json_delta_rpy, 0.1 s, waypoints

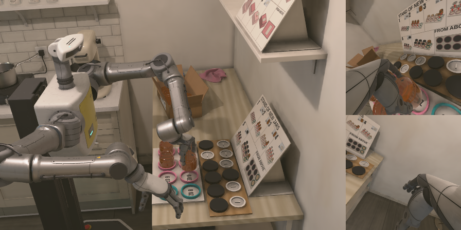R 446 -517 251, 0 0 -100, 99 -17 0, 104, tips 9 -10 133, 25 112 135, 6 113 135, -11 113 131. L 546 -93 127, 5 0 -100, -49 -87 -2, 41, tips 12 -12 134, 17 -90 135, 7 -48 68, -12 -47 60. Base. Camera 539 -1391 1101, -3 86 -50, 100 1 -5

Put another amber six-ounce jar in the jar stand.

{"right": {"position": {"x": 0.2, "y": 1.1, "z": 0.4}, "rotation": {"roll": 0.3, "pitch": 0.1, "yaw": 0.0}, "thumb": {"thumb_x": 0.0, "thumb_y": 0.1, "thumb_z": 0.0}, "index": {"index_x": 0.0, "index_y": -0.1, "index_z": 0.0}, "middle": {"middle_x": 0.1, "middle_y": -0.1, "middle_z": 0.0}, "ring": {"ring_x": -0.1, "ring_y": -0.1, "ring_z": 0.0}}, "left": {"position": {"x": 1.1, "y": 1.6, "z": -34.7}, "rotation": {"roll": -0.5, "pitch": -0.4, "yaw": -0.2}, "grip": 0.26, "thumb": {"thumb_x": 5.0, "thumb_y": -37.0, "thumb_z": -8.0}, "index": {"index_x": 3.0, "index_y": 36.0, "index_z": -8.0}, "middle": {"middle_x": 0.0, "middle_y": 0.0, "middle_z": -0.1}, "ring": {"ring_x": 0.0, "ring_y": -0.1, "ring_z": 0.0}}, "base": {"forward": 0.0, "left": 0.1, "turn_left": 0.0}}
